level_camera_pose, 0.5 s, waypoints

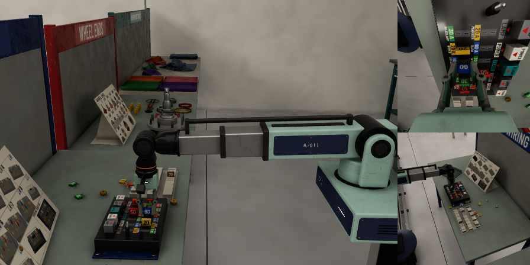R -155 643 1104, 0 100 0, -100 0 1, 28. Base. Camera 1578, 1 32 95, 100 -2 0
R461661526500600500400500501028 B500500500

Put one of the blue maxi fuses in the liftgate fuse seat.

R461665526500600500400500501016
